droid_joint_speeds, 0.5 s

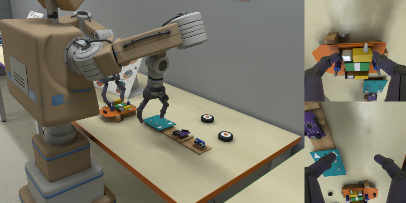R joints 120 42 -120 136 -60 4 10, 298 -233 104, 3 14 -99, -98 18 0, 74, tips 0 -46 146, 0 45 147. L joints 100 21 -106 117 -60 -2 5, 325 88 63, 0 -25 -97, 100 0 0, 58, tips 0 38 146, 0 -37 146. Torso joints 422. Base. Camera -373 -1062 613, 58 72 -38, 78 -63 1

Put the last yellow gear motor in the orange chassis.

[0.00, 0.00, 0.00, 0.00, 0.00, 0.00, 0.00, 0.40, 0.000, 0.000, 0.000, 0.000, 0.000, 0.000, -0.03, 0.00, -0.02, -0.02, 0.01, -0.03, -0.03, 0.66, 0.000, 0.000, 0.000, 0.000, 0.000, 0.000, 0.000, 0.000, 0.000, 0.000]
